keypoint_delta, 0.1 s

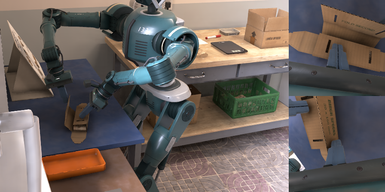R -293 811 1554, 29 95 -10, -95 27 -15, 0. L -208 834 1470, -62 78 -7, -12 0 99, 0. Base. Camera 888, 3 44 90, 100 -6 0

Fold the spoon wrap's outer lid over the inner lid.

R504500502508497497500500496 L501504500501502506503502496 B500500500
